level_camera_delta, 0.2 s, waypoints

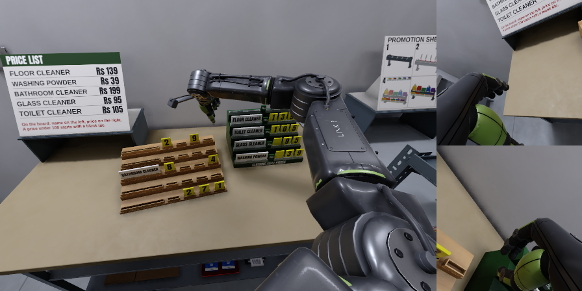R -25 376 621, 32 94 13, -21 -6 98, 17, tips 15 31 124, 24 63 126, 7 63 125, -10 40 66, -21 39 59. L -474 234 100, 0 100 0, 59 0 -81, 96, tips 15 12 123, 21 -106 124, 4 -106 125, -13 -107 122, -28 -104 102. Base. Head -36 40. Camera 569, 0 64 76, 100 0 0

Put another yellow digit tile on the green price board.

R435520470500496500501t500500500i500500500m500500500r500500500l500500499 L501499500500500500500 B500500500 E502500
